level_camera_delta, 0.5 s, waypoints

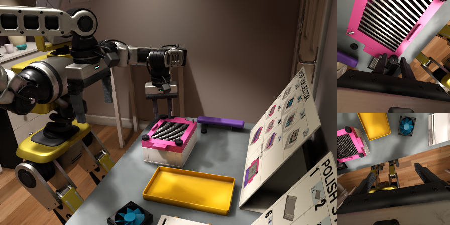R -200 287 661, 0 100 0, -37 0 -93, 110. L -45 453 944, 0 100 0, -100 0 -1, 37. Base. Camera 1351, -2 43 90, 100 6 0

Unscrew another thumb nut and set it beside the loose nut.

L500500500500571500500 B500500500
